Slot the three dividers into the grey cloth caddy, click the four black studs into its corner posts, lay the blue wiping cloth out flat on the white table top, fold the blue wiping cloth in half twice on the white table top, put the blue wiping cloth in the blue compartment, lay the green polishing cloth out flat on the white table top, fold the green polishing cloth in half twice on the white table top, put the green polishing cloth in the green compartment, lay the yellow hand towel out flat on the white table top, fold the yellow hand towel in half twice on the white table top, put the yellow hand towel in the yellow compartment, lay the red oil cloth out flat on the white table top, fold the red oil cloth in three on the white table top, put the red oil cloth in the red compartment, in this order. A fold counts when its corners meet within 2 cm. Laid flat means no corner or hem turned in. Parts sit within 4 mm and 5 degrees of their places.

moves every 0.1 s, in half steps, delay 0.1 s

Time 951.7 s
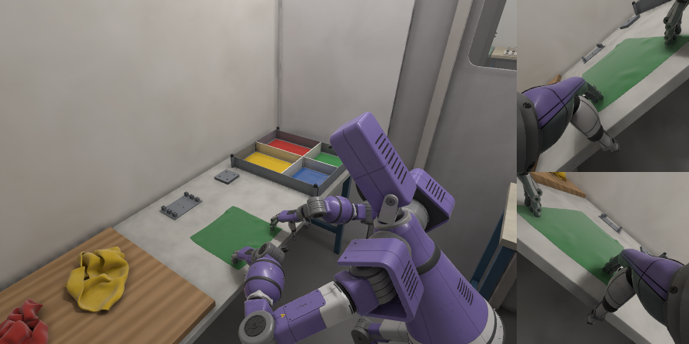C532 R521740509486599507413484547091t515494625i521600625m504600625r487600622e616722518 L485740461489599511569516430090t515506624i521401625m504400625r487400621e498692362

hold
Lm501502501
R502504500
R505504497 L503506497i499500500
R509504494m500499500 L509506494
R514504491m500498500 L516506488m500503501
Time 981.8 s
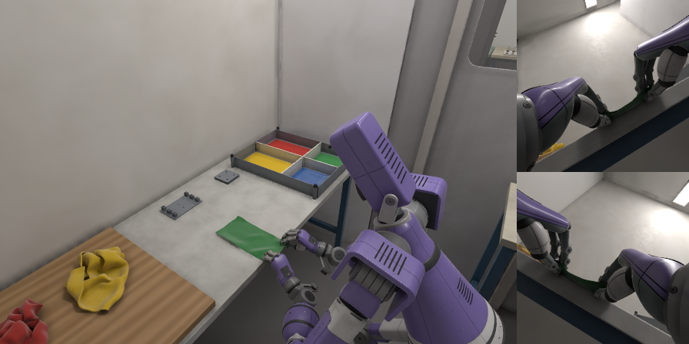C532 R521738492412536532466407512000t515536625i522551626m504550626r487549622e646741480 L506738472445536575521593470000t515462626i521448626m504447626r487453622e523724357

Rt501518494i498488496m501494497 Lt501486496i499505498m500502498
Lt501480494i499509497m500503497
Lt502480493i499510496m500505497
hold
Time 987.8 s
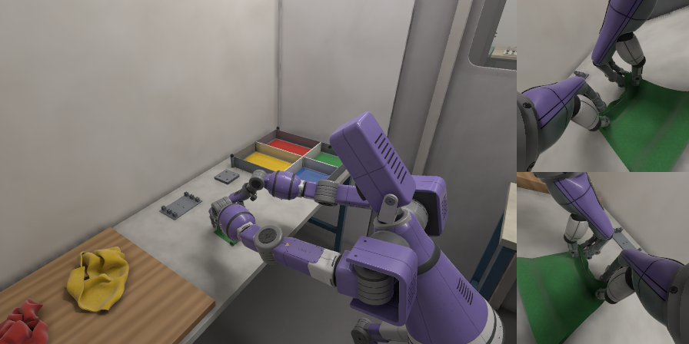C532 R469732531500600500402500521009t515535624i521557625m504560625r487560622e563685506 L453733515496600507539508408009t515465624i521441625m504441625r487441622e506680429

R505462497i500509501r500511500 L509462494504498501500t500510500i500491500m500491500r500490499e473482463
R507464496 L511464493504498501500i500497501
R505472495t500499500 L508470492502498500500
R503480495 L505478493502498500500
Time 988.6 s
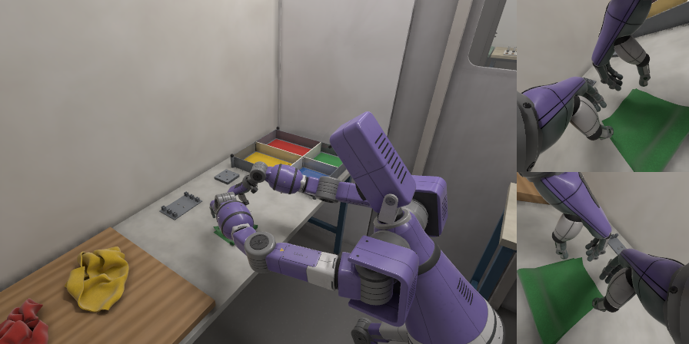C532 R470722530500600500402500521040t515519624i521575625m504575625r487575621e565684509 L456723513495599511542512410041t515481624i521425625m504426625r487425621e499676419

R519494504501502504500t500499500i500501500m500501500r500501500 L503500495498494498500t500499500i500502500m500501500r500504500
R544486506502506510500t500497500i500503500m500503500r500503500e561542554 L507498486498490498500t501495500i500503500r500505500
R571482513503508516500 L513496477496484499500t500497500m500502500r500501500
R585478514504510518500t500497500r500503500 L515496468495478497500t500495500i500505500m500505500r500504500
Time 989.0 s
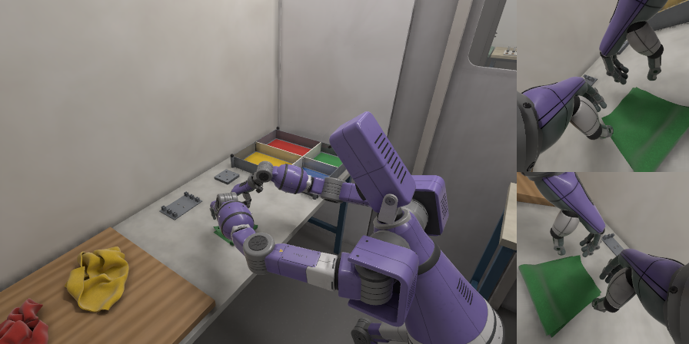C532 R476720531495600502403494524044t515518624i521576625m504576625r487577621e572689515 L457723511495599509547510412037t515479624i521428625m504426625r487429621e498676417

R595478512504510520500t500497500i500503500m500503500r500503500 L515500466495476495500t500496500i500505500r500504500
R591482504505508523500t500497500 L516500470495478495500t500496500i500505500m500505500
R579494495506504525500t500497500i500503500m500503500r500503500 L516500478493484497500t500496500i500506500m500505500r500504500
R566506485508500527500 L511500483493488497500t500496500i500505500m500505500r500504500
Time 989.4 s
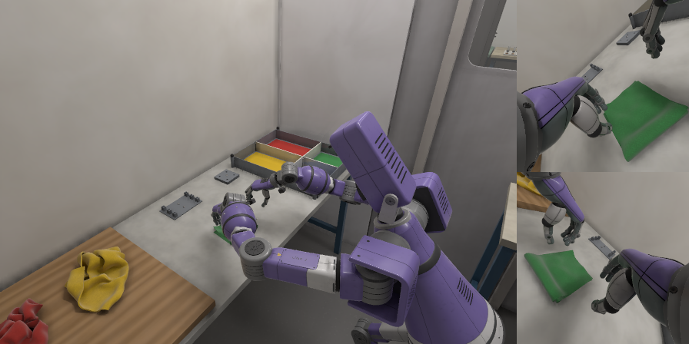C532 R494716533478597507407477530050t515514624i521579625m504580625r487580621e595700526 L460722504496600505561506421026t515474624i521433626m504432625r487433621e495674410

R559514479508498529500t500497500i500503500m500503500r500503500e598540507 L510502488495490495500t500496500i500506500m500505500r500504500
R557518473507496529500m500502500 L510502488495492495500t500496500i500506500m500505500r500504500
R559520468508496529500t500496500i500504500m500504500r500504500 L511502487495492495500t500496500i500506500m500505500r500504500
R558520465509498531500t500498500i500502500m500502500r500502500 L512504489495492495500t500496500i500506500m500505500r500504500
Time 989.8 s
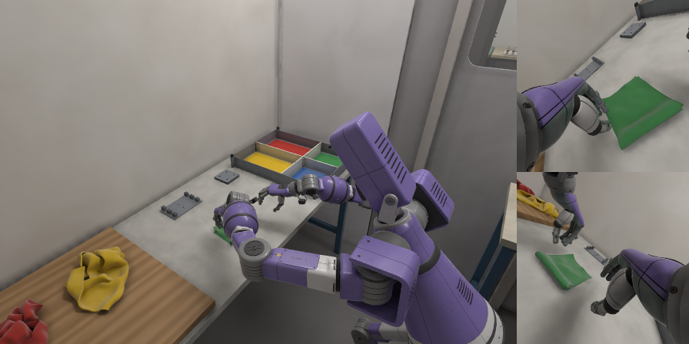C532 R507719528458590513414456526056t515512624i521582625m504582625r487583621e616709528 L462723501499600501566501425015t515470624i521441626m504438625r487438621e495673409

R556520467509498531500t501496500i500503500m500504500r500504500 L512504489495492495500t500496500i500506500m500505500r500504500
R549516473508496529500t501498500m500502500r500502500 L512504489495492495500t500496500i500506500m500505500r500504500
R540512479507496523500t500497500i500503500m500503500r500503500 L510504490495494497500t500496500m500505500r500505500e498490498
R531510483504498518500t500498500 L507504494498496498500t500495500i500503499m500505500r500505500
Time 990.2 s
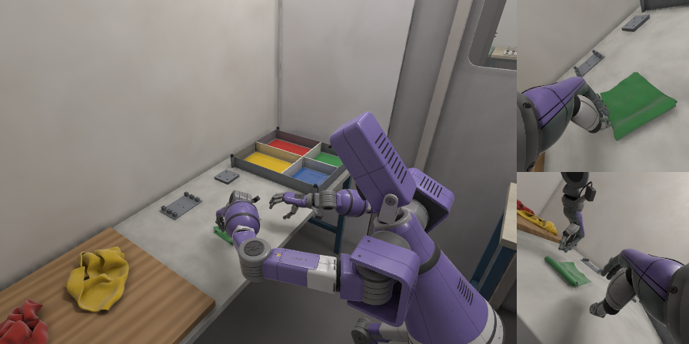C532 R518721522438577517426436521063t515508624i521586625m504586625r487586621e636718522 L465724499503600497571496430004t515465624i521447626m504445625r487443621e494673408

R515506493m500501500 L503500497500498498500t500495500m500504500r500505500
R503502497500500502500 Lt500495500
R500502500 Lm499500500
Lt500495498i500504499m500502499
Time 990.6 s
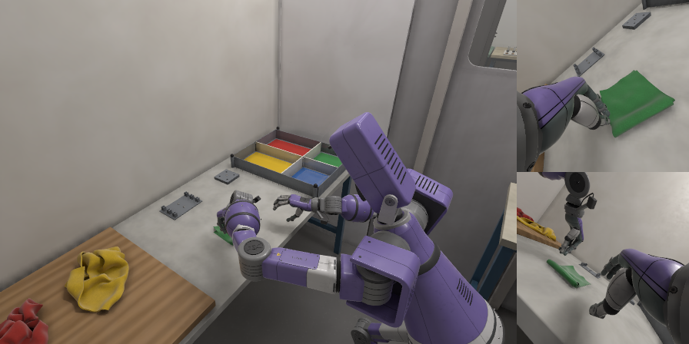C532 R520722520434573518430432519066t515507624i521587625m504587625r487588621e642721518 L466724498504600496572495431000t515460625i521448625m504449625r487448621e494672408

Lt501490497i499507498m500503499
Lt501486494i499510496m501505498
L504502499498500498500t501488496i499508497m500502499
L510506498495500497500t501496498i500501499m500497500r500497500
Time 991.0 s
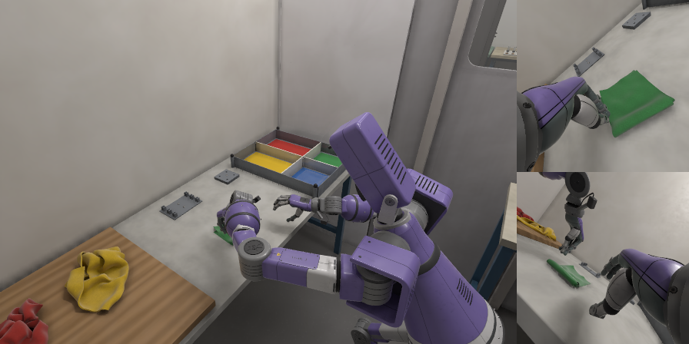C532 R520722520434573518429432519066t515506624i521587625m504587625r487588621e642721517 L466724498504600496572495431000t515457624i521449626m504451625r487449621e494672408

L519512494492500493500t500504500i500496499m500494500r500495500
L528516490489502488500t500512501i500489501m500489501r501492500
L532518489487502487500t500506501i500495500m500494501r500495500
L531518491487502489500t500509500i500492500m500492500r500492500
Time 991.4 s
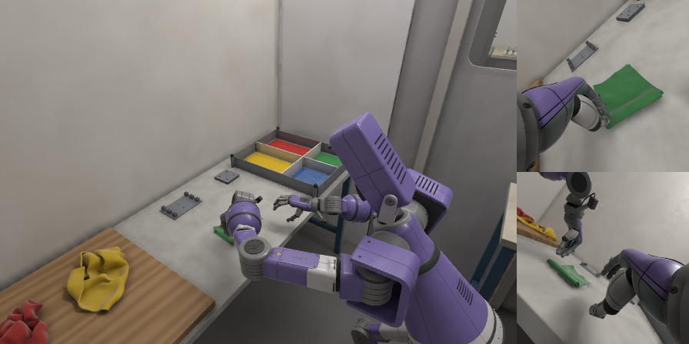C532 R520722520434573518429432519066t515506624i521587625m504587625r487588621e642721517 L471727496510599490571485431006t515464624i522442626m504443625r488443621e494672409

L523518493492502492500t500510500i499490499m500490500r500490500
L509516496495502495500t500515500i500485500m500486500r500485500
L502512500i500488500m500488500
L502510502500500500500
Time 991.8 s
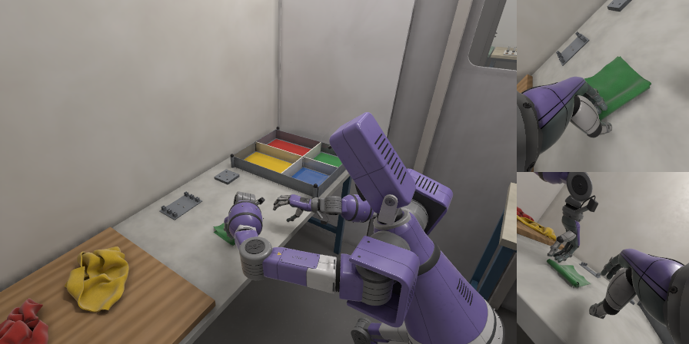C532 R520722520434573518429432519066t515506624i521587625m504587625r487588621e642721517 L475730495515597484569478431031t515476624i521430625m504430625r488429621e495674410

hold
L500502498
hold
hold
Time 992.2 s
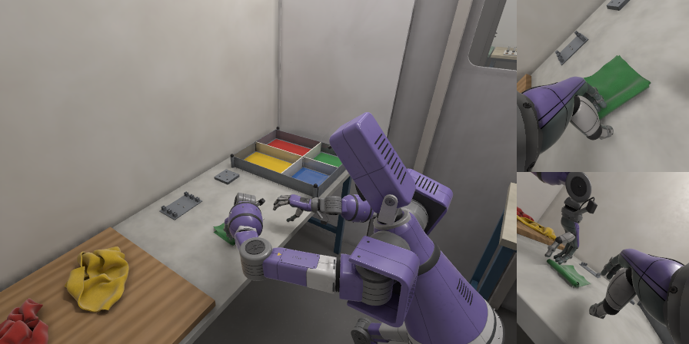C532 R520722520434573518429432519066t515506624i521587625m504587625r487588621e642721517 L475731495515598484569478431040t514481624i521426625m504425625r488425621e495674410

hold
L500504500
L500506498
L499506496
L500506498
